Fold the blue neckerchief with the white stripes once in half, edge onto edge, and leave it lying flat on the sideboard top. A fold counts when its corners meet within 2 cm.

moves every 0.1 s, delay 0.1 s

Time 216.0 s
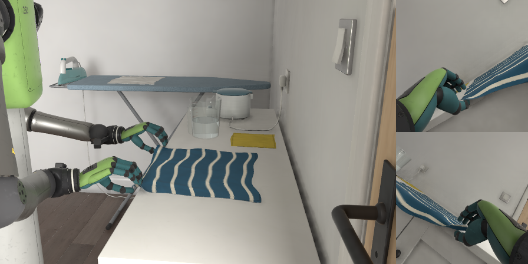C516 R461610485579558519557419513025t515528624i521567625m504568625r488565622l472568609e421575393 L471610566581558491442581507026t515473624i521433625m504431625r488435622l472432609e338580573

Rt500503500i500496500m500496500r500494500l500495500 Li500505500m500504500r500505500l500505500
Rt500501501i500496500m500496500r500494500l500495500 L499501500t500499501i500504500m500504500r500506500l500505500
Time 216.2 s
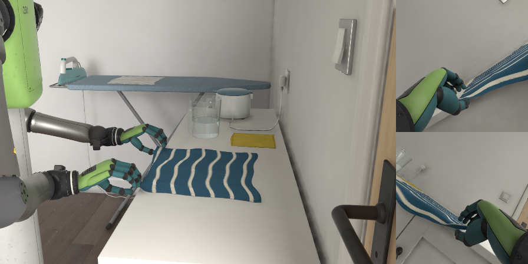C516 R460612485579558519556419513020t515531624i521565625m504566625r488564622l472566609e421575394 L470612566581558491442581507021t515471624i521435625m504433625r488436622l472434609e337580573

R500500500t500503500i500495500m500495500r500495500l500495500 Lt500496500i500505500m500505500r500506500l500505500
Rt500504500r500494500l500495500 Lt500495500i500505500r500506500l501506500
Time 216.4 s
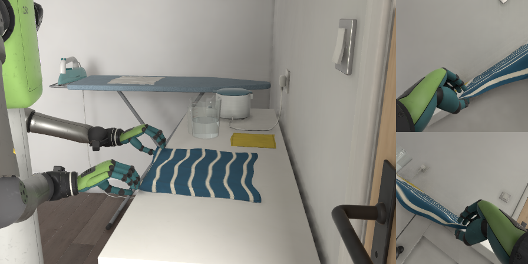C516 R460612485579558519557419513016t515531624i521562625m504563625r488559622l472562609e421576394 L470612566581558491442581507017t515470624i521438625m504436625r488441622l472438609e337580573

Rt500504500i500495500m500495500r500494500l500495500 Lt500495500i500505500m500505500r500506500l501506500
Rt500504500i500495500m500495500r500494500l500494500 Lt500496500i500506500m500505500r500506500l500506500
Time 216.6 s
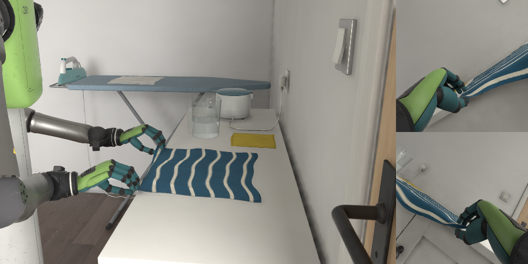C516 R460612485579558519557419513010t515534624i521558625m504559625r488555622l472559609e421576394 L470612566581558491442581507010t515466624i521442625m504440625r488445622l472442609e337580573

Rt500504500i500495500m500495500r500494499l501494500 Lt500495500i500505500m500505500r500506500l500505500
R504492499499500505500t500505500i500494500m500495500r500494499l501494500 L504492500500500505500t500495500i500506500m500505500r500506500l500505500
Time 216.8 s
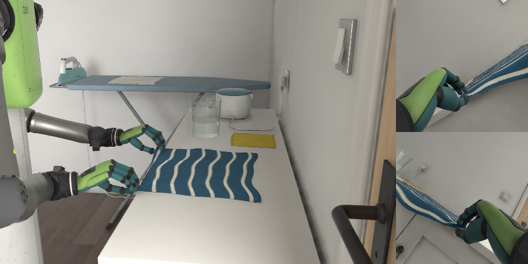C516 R460612485579558519557419513006t515535624i521556626m504557625r488553622l472556609e421576394 L470612566581558491442581507006t515465624i521444626m504442625r488447622l472445609e337580573

R511479498498500512500t500505500i500494499m500495500l500495500 L510479500501500512500t500495500i500506499m500505500l500505500
R520469497497501516500t499505500i500494499m500495500 L519469498502500517500t500495500i500506498m500505500
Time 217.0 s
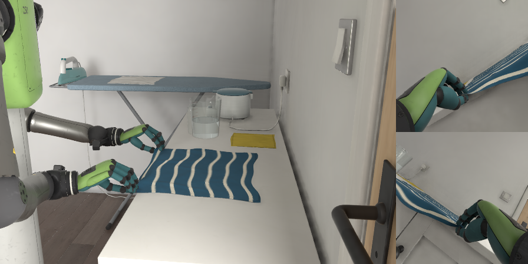C516 R461610485576563518561422514000t515538625i521553626m504553625r487548621l473551610e422573391 L471610566577563491438578507000t515461625i521448626m504446625r487452622l472449610e338578579

R528466496497502518500t500507500m500494500e520483488 L527466497503500518500t500493499m500505500
R535465495498502518500t500506499i499497499m500499499e527481491 L534465497503500518500t500492499m500505500
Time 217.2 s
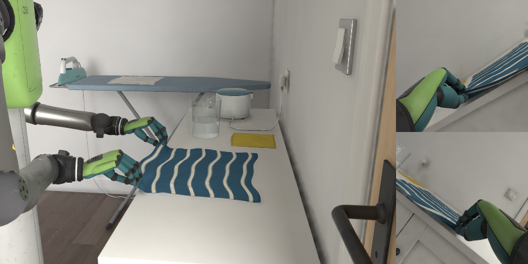C516 R466603484567572515571431515000t515538626i522552626m504551626r488547621l472549609e426570389 L476603565568572492428569508000t515461625i522448626m504449625r487453622l472451609e346575591

R540464494499502518500t501511496i499493497m500497498e530479494 L539465496503500518500t501492497m500501499
R543466493499503518500t501516494i499489496m501495497e532478497 L541466496503500519500t501487495i499508497m500502498
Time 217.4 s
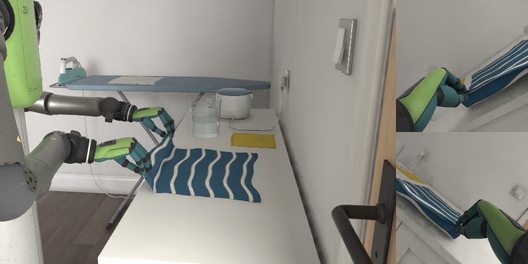C516 R471597483560579514578439515000t515538626i522553626m504550626r488547621l472549609e429568388 L481597565561579493422561509000t515461626i522448626m504450626r488453622l472451609e352574597

R545467493499503518500t501518494i499488496e534477500 L543467496503500519500t502483493i498511496m500504497
R545471494500503519500t501518494e533477502 L545471496503500518500t502483494
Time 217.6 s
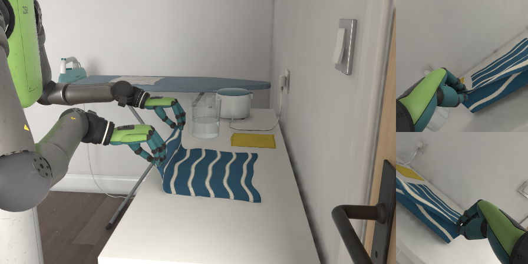C516 R483588481546588511587453513000t515539625i522552626m504550625r488547621l472549609e440560387 L492588563546588495412547510000t514460625i522449626m504450625r488453622l472451609e378568608

R545477494501504519500e530478504 L546476495502500518500
R545486493501504519500e526480506 L546483495502500518500
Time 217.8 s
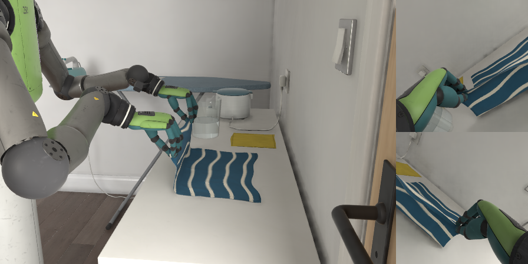C516 R490583480537592510592462511000t515539626i522551626m504550626r488547621l472549609e443558388 L499584563537593496408537511000t514460625i521449626m503450625r488453622l472451609e386566609

R543494494501504518500e522484508 L544491496503500517500
R531498496501503513500 L532496497502500513500
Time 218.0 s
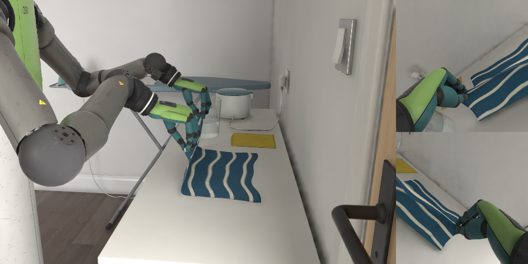C516 R502580479521597510597479507000t515539626i522551626m504550626r488547621l472549609e452552390 L511580561520598497403521511000t514459625i521448626m503450625r488453622l472451609e409562604

R513500498 L514499499
R501501499500500502500
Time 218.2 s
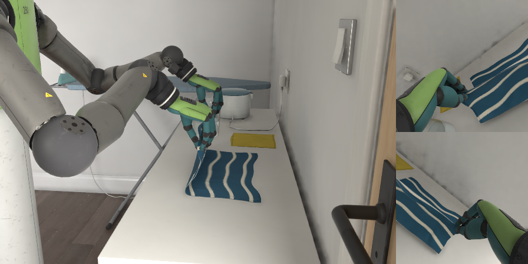C516 R507579478513599511599487505000t515539626i522551626m504550626r488547621l472549609e453551391 L517580561512599498401512511000t514459625i521448626m503450625r488453622l472451609e415560602

L499500500
hold
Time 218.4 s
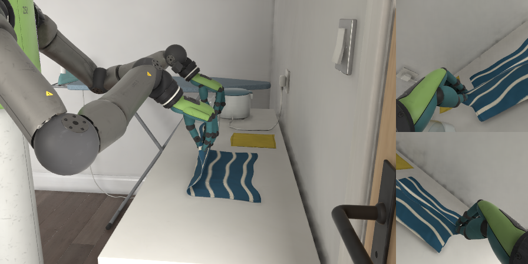C516 R507579478512599511599487505000t515539626i522551626m504550626r488547621l472549609e453551391 L517580561512599498401512511000t514459625i521448626m503450625r488453622l472451609e414560602

hold
L500500501
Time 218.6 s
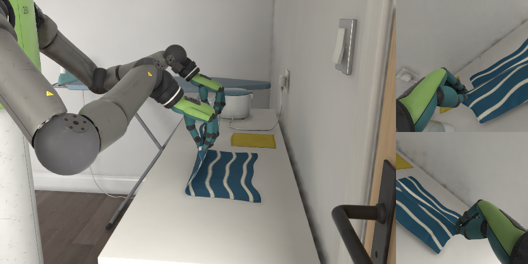C516 R507579478512599511599488505000t515539626i522551626m504550626r488547621l472549609e453551391 L517580561512599498401513511000t514459625i521448626m503450625r488453622l472451609e414560602

hold
hold
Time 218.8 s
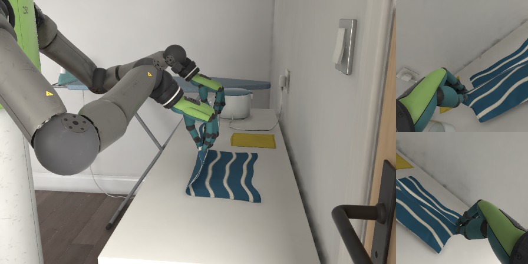C516 R507579478512599511599487505000t515539626i522551626m504550626r488547621l472549609e453551391 L517580561512599498401513511000t514459625i521448626m503450625r488453622l472451609e414560602

R512512497501503501500 L518511498501500501500
R525524496502506502500 L536521495
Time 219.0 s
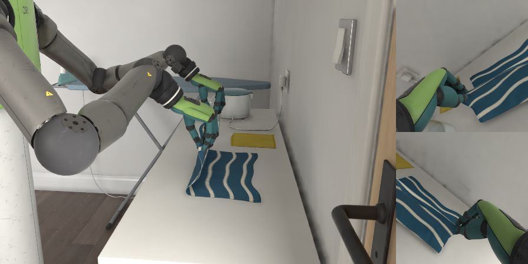C516 R507580478512599511599488504000t515539626i522551626m504550626r488547621l472549609e453551391 L517580561512599498401513511000t514459625i521448626m503450625r488453622l472451609e416560601

R531529495502507502500 L541526494501500502500
R529528496501507502500 L535526496501500503500
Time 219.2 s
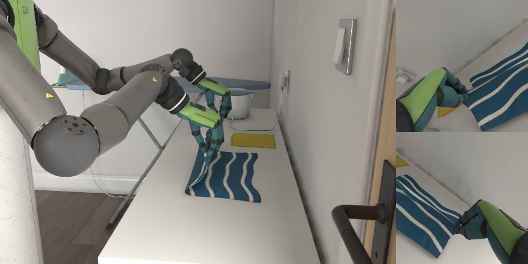C516 R512584477511599511599489500000t515539626i522551626m504550626r488547621l472549609e453552392 L524584560511599499401511511000t514459625i521448626m503450625r488453622l472451609e420560598

R528528496500506503500 L531526496501500503500
R528528496500505503500e506504513 L529526496501500502500
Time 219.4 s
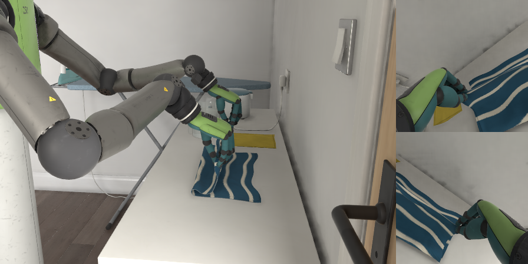C516 R520592476509599512599491494000t515539626i522551626m504550626r488547621l472549609e454555396 L533591559508600499401508511000t514459625i521448626m503450625r488453622l472451609e428559590

R525525496500504502500e506503512 L525525497501500501500
R521523497500503501500e504504511 L522522498
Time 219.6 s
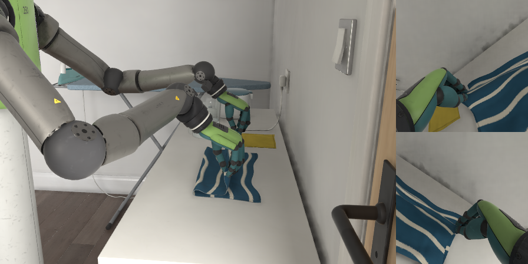C516 R526597476507599511599494491000t515539626i522551626m504550626r488547621l472549609e455556399 L539597558506600500401506512000t514459625i521448626m503450625r488453622l472451609e432558585

R518519498 L518518498
R514515498500501500500 L514514499500500500500
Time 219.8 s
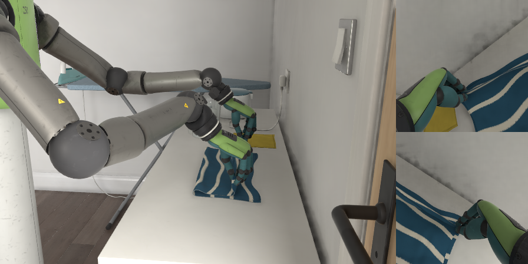C516 R529601475507599511599495489000t515539626i522551626m504550626r488547621l472549609e455556400 L542601557505600500401505512000t514459625i521448626m503450625r488453622l472451609e434557583

R509510499 L509510499
R506507499 L506506500
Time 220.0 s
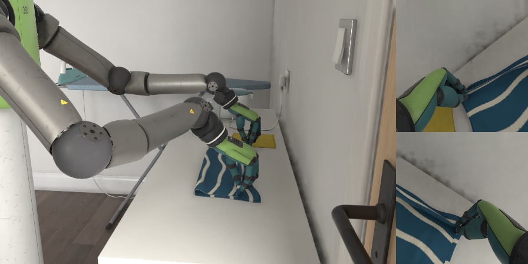C516 R532604475507599511599495488000t515539626i522551626m504550626r488547621l472549609e456557401 L546604557505600500401505512000t514459625i521448626m503450625r488453622l472451609e437556580

hold
hold
